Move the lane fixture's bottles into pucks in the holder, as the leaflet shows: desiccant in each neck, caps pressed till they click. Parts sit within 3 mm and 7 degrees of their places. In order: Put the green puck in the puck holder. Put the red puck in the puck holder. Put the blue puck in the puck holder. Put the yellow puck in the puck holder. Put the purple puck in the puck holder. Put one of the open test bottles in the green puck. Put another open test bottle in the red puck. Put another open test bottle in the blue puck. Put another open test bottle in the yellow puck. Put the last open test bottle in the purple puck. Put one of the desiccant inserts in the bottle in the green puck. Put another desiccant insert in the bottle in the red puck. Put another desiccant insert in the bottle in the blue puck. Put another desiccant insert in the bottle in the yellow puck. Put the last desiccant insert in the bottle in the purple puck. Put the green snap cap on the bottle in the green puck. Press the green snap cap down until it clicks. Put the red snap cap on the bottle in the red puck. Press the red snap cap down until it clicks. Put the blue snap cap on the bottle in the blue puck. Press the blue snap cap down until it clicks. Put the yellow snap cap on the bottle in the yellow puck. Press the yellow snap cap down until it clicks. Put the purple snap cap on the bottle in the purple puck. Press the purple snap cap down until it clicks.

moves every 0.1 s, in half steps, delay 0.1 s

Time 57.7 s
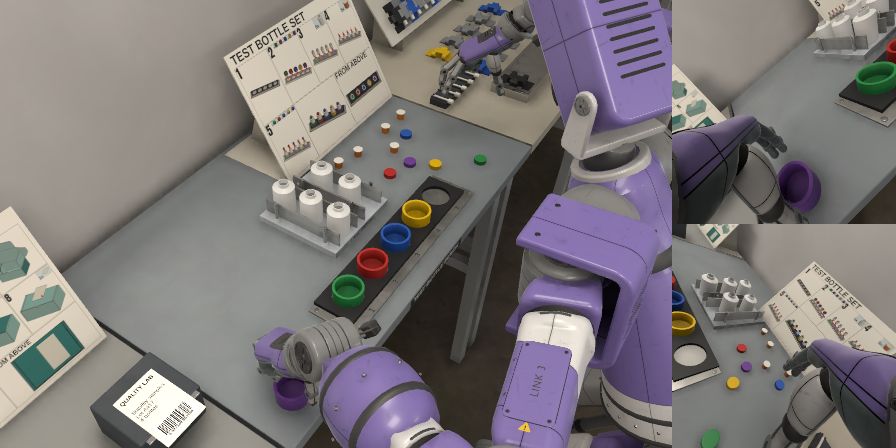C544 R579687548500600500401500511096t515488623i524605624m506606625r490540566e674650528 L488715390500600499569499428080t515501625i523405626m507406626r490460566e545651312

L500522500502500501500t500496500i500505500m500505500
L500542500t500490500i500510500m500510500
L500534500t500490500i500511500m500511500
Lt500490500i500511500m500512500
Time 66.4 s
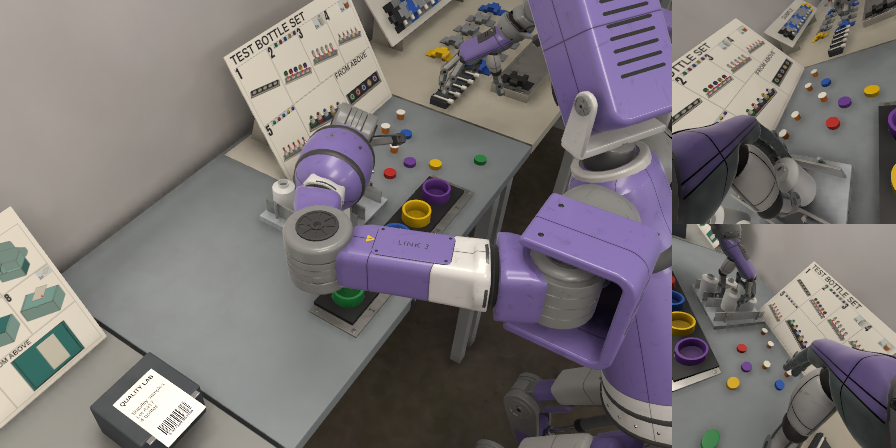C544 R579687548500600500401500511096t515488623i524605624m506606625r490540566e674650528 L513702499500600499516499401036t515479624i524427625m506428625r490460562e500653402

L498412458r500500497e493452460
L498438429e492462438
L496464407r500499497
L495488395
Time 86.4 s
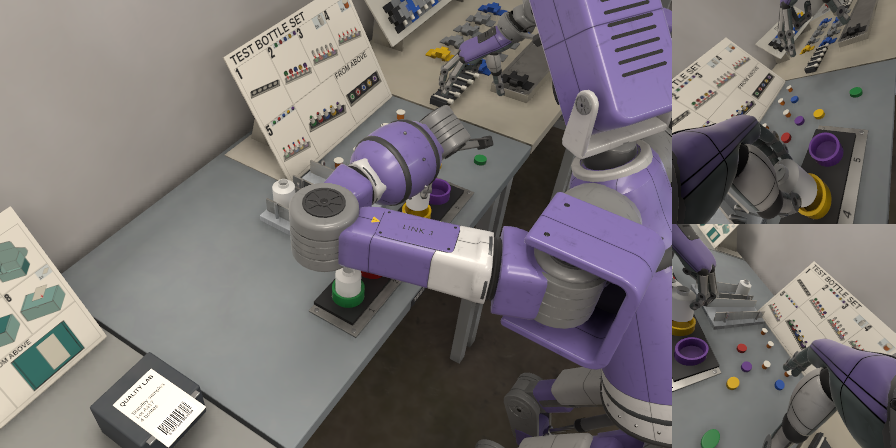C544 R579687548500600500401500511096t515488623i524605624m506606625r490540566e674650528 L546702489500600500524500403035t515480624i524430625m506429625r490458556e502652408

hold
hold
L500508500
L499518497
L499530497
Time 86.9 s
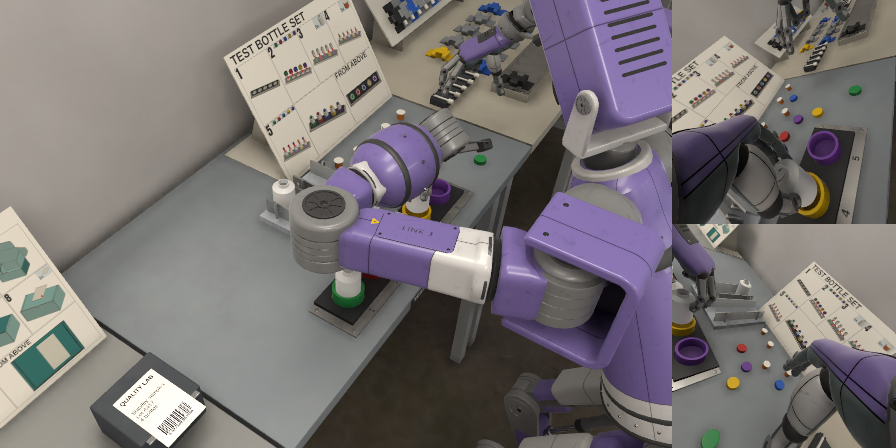C544 R579687548500600500401500511096t515488623i524605624m506606625r490540566e674650528 L546704489500600500524500403035t515480624i524430625m506429625r490458556e502653408

L500536500
L499532502
L500524500
hold
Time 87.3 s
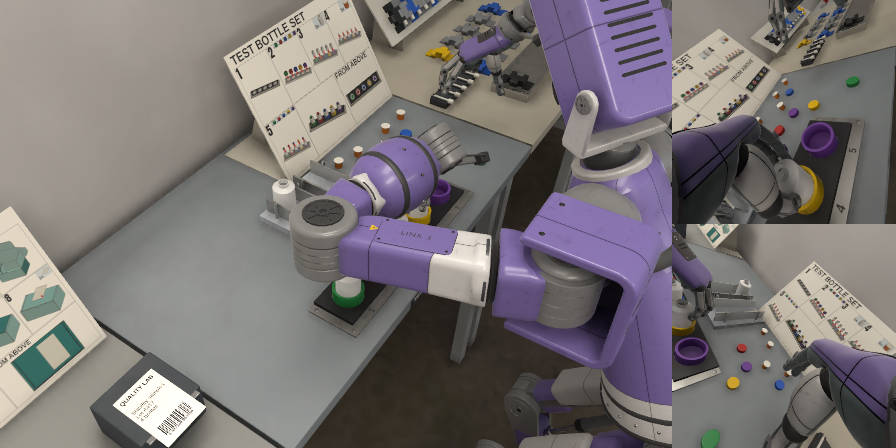C544 R579687548500600500401500511096t515488623i524605624m506606625r490540566e674650528 L546711489500600500524500403035t515480624i524430625m506429625r490458556e502657408

hold
L500500500
hold
Lt501485497i499507499m500507498
Lt500495499i500502499m500502499
Lt500501500i500499500m500499500
L500498500t500501500i500499500m500499500
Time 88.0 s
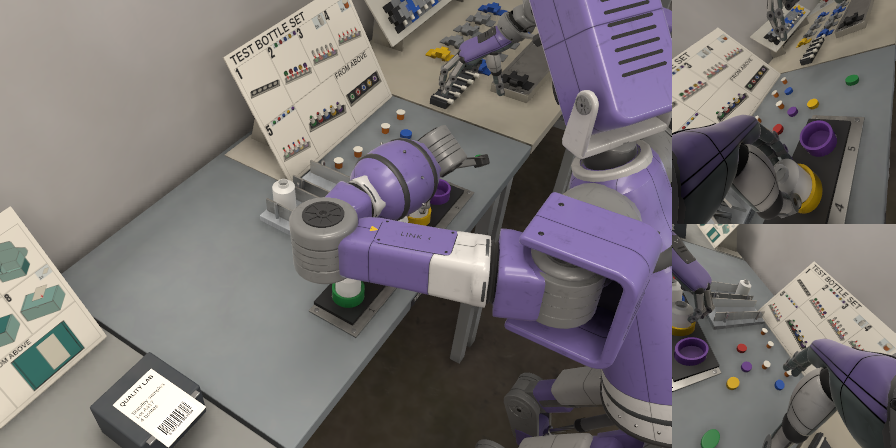C544 R579687548500600500401500511096t515488623i524605624m506606625r490540566e674650528 L546711489500600500524500403038t515481624i524428625m506428625r490458556e502657408

Lt500501500i500498500m500499500
Lt500502500i500498500m500498500
L500498500t500505500i500494500m500494500r500501501
L500484500t500510500i500489500m500489500r500501505
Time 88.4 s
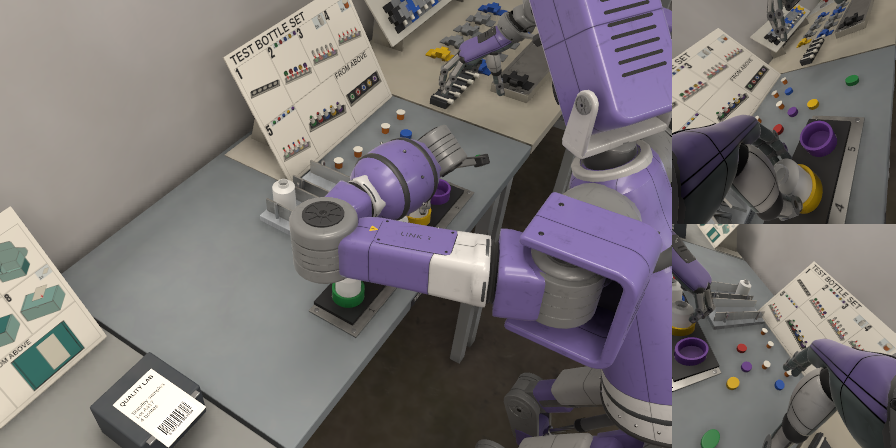C544 R579687548500600500401500511096t515488623i524605624m506606625r490540566e674650528 L546711489500600500524500403044t515484624i524425625m506424625r490458556e502657408

L495468502t500512500i500486500m500486500r500501505
L472452503r500501506
L443444506500498500500t500504500r500501505
L416454508500494500500i499498500m500499500
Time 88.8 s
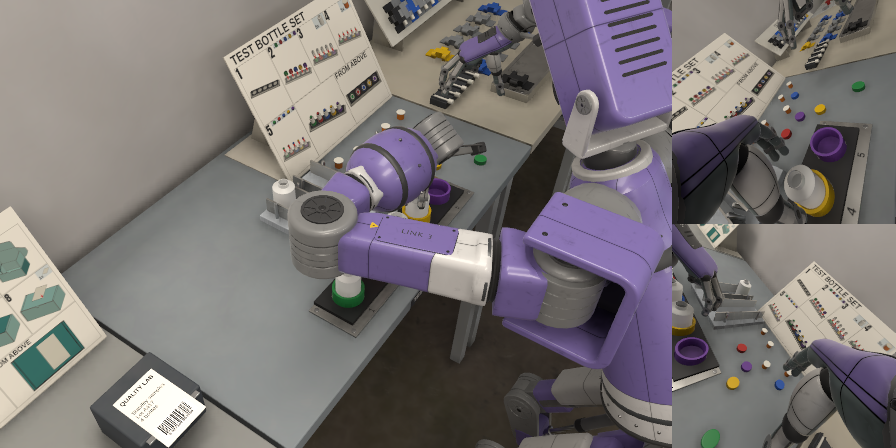C544 R579687548500600500401500511096t515488623i524605624m506606625r490540566e674650528 L540701489500600500525500403069t515496624i524411625m506411625r490460564e501651404

L399468511500492500500r500500502
L390480512500492500500
L388484513500492500500
L386488512500490500500
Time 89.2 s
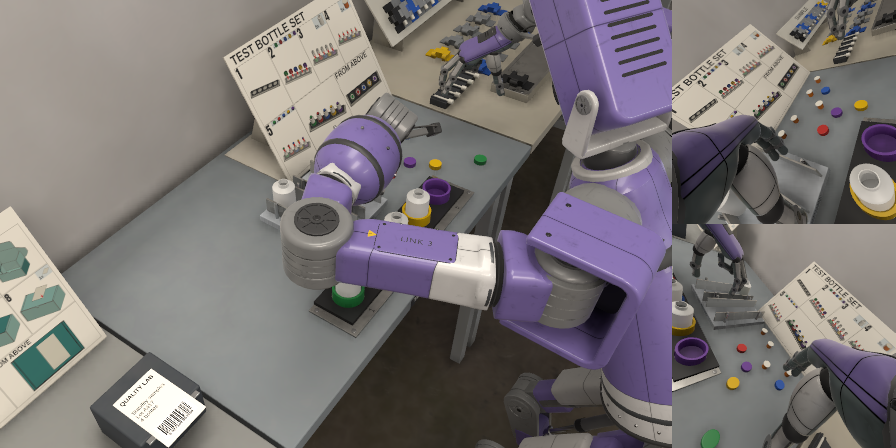C544 R579687548500600500401500511096t515488623i524605624m506606625r490540566e674650528 L518696492501600500530499405070t515496624i523411625m506411625r490460566e499649397

L389488511501490503500
L389490511501490503500e499494493
L390496512500492500500e500498504
L395508512500492500500e502506512
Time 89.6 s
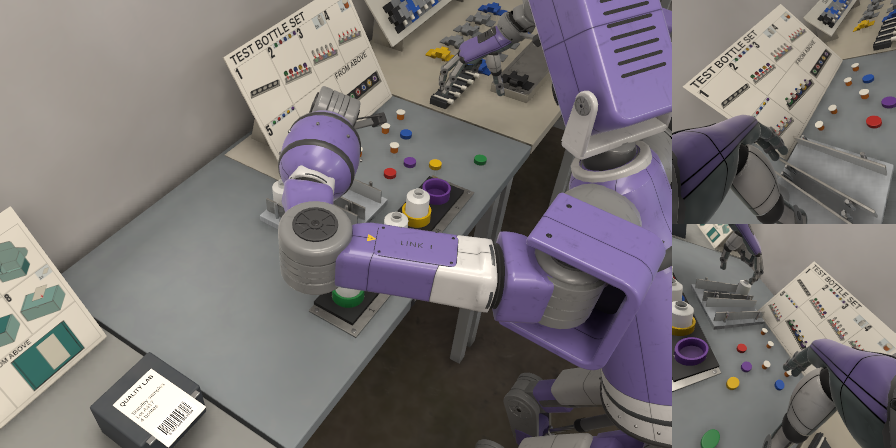C544 R579687548500600500401500511096t515488623i524605624m506606625r490540566e674651528 L494694494501600499537499407070t515496624i523411625m506411625r490460566e499649396

L408520511501494503500
L440532507501496503500
L471534503
L493520501499498502500
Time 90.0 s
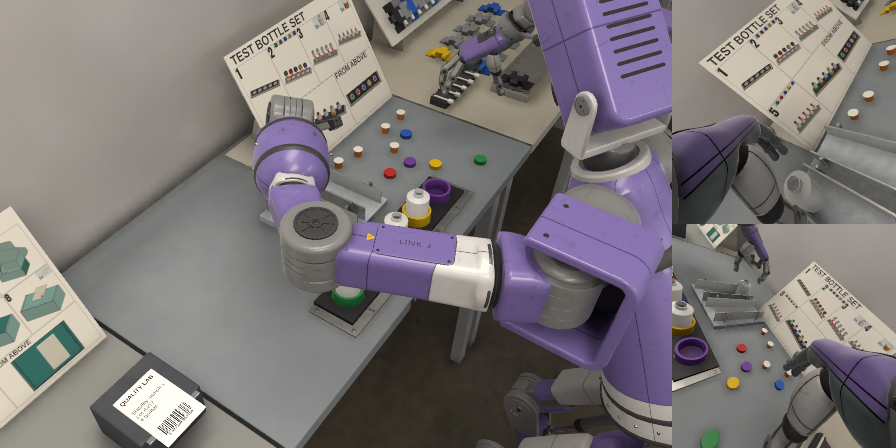C544 R579687548500600500401500511096t515488623i524605624m506606625r490540566e674650528 L480700495500600500539500408070t515496624i523411625m506411625r490460566e499652399

hold
hold
L500500500
L498504499t500497500i500503500m500503500
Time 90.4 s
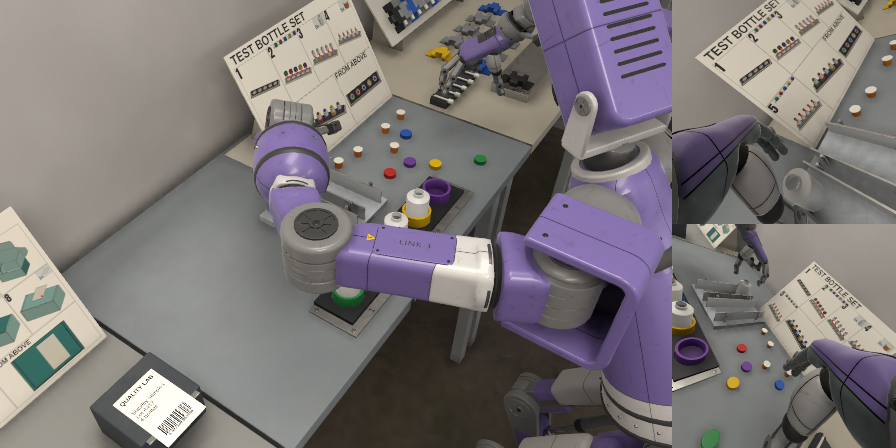C544 R579687548500600500401500511096t515488623i524605624m506606625r490540566e674650528 L480701496500600499540500408070t515496624i523411625m506411625r490460566e499652399

L500524500503500499500t500491500i500508500m500508500
L500546500t500488500i500512500m500512500
L500544500t500488500i500512500m500512500
L500532500t500490500i500512500m500512500
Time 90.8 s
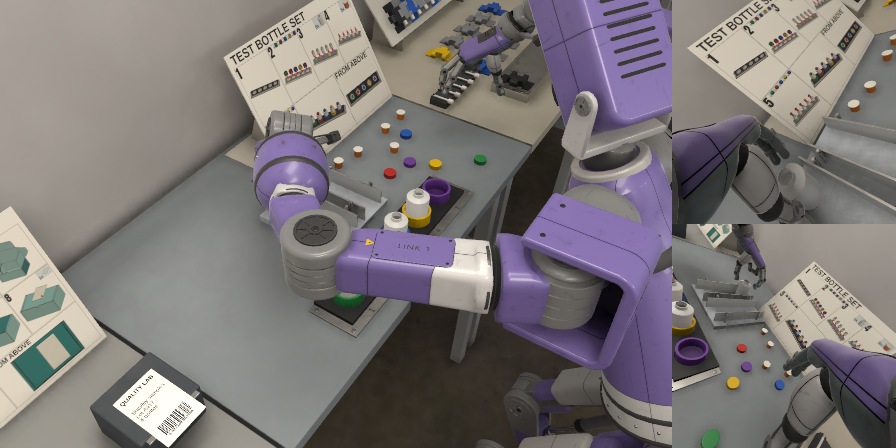C544 R579687548500600500401500511096t515488623i524605624m506606625r490540566e674650528 L480708495500600500540500408047t515484624i523423625m506423625r490460566e499656399

L500516500t500491500i500505500m500505500
Lt500503500i501500500m500505500
L500502500t501495499i500503499m500503499
L500500500t501487498i499508499m500506498r500500497
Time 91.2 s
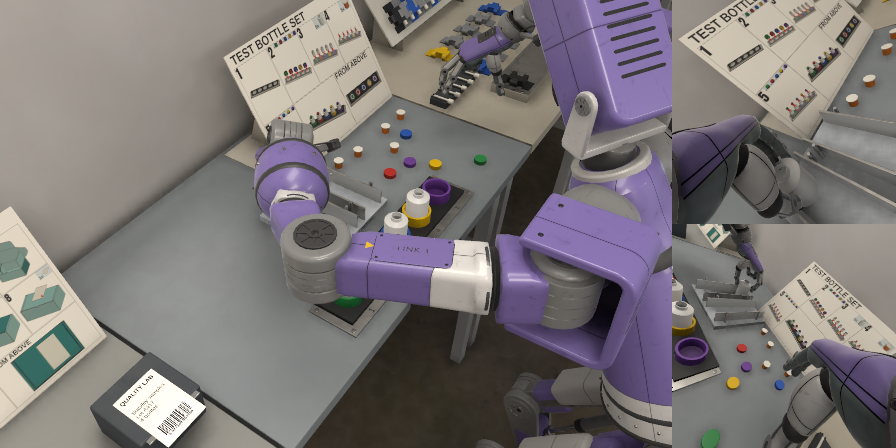C544 R579687548500600500401500511096t515488623i524605624m506606625r490540566e674650528 L480710496500600500540500408039t515482624i524427625m506429626r490460566e499657399

L500488500t501482496i499509498m500506497
L502472501t501487498i499506499m500504499r500500497
L504448502t501485497i499509498m500507498r500500497
L510432502
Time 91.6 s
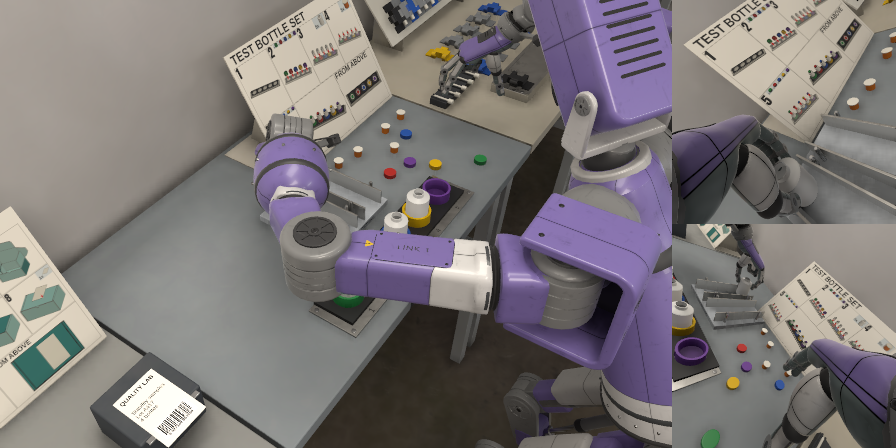C544 R579687548500600500401500511096t515488623i524605624m506606625r490540566e674650528 L480704496500600500540500408036t515480624i524428625m506429625r490459562e499654399

L535436504m500508498r500500497
L566448509500502500500t501485497r500499497
L591466511t501484497
L606482513498502499500t502482496i499510498m499508498r500499498
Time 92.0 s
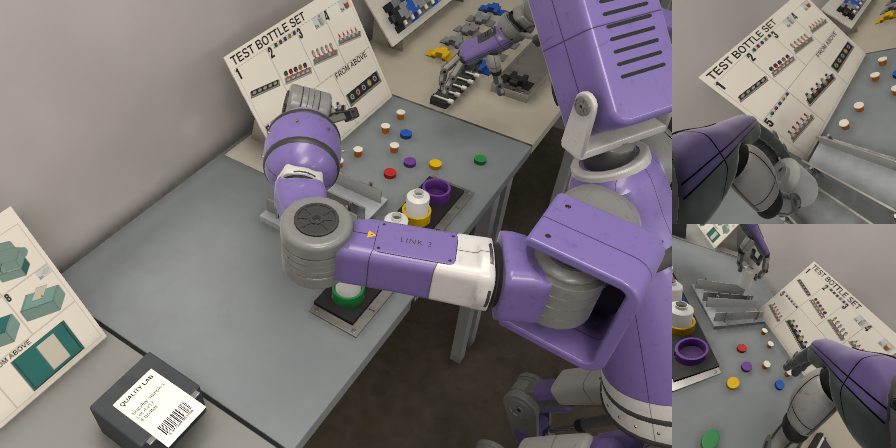C544 R579687548500600500401500511096t515488623i524605624m506606625r490540566e674650528 L493693497500600501539501408036t515480624i524429625m507430625r490459558e499648399

L612492513498504499500t502480495i499511498m499509497r500499498
L612496513500504500500
L612498513500504500500r499499499e511484535
L609496514498504499500
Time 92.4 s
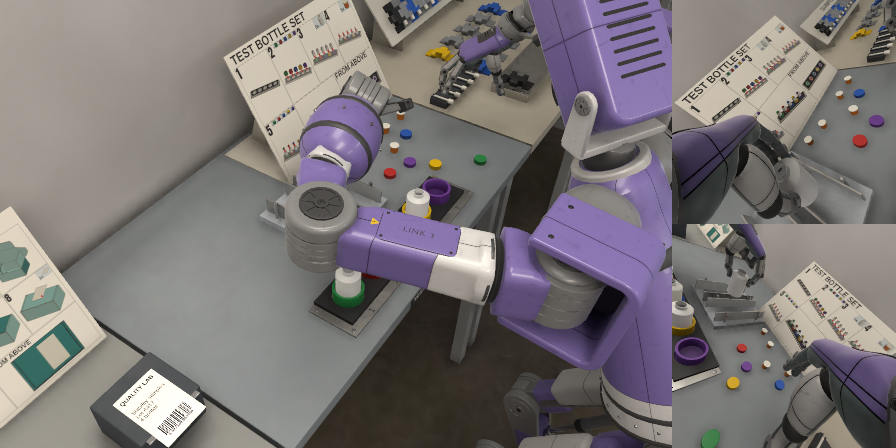C544 R579687548500600500401500511096t515488623i524605624m506606625r490540566e674650528 L517691500499600501537501407035t515479624i524429625m506430625r490457556e501645405

L609496514499504497500
L614500514501506498500
L614506514
L606514513500504500500
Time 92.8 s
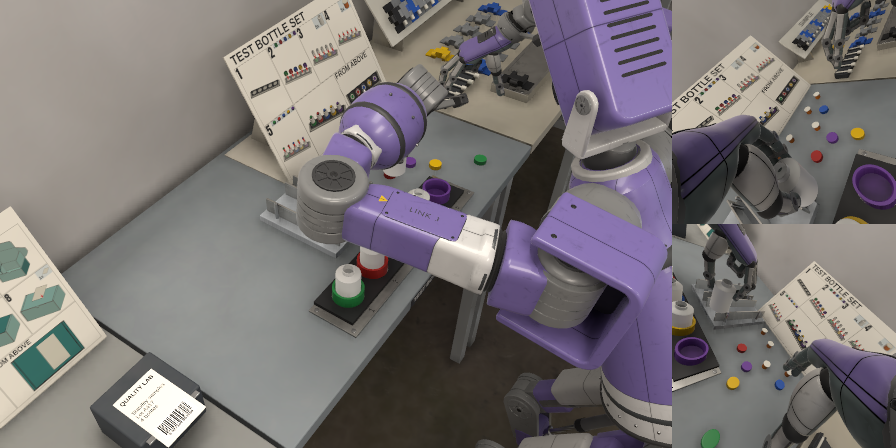C544 R579687548500600500401500511096t515488623i524605624m506606625r490540566e674650528 L540691503500600501534501406035t515479624i524429625m506430625r489457556e506644417

L597532511498504499500
L580546510
L550546506
L521538502
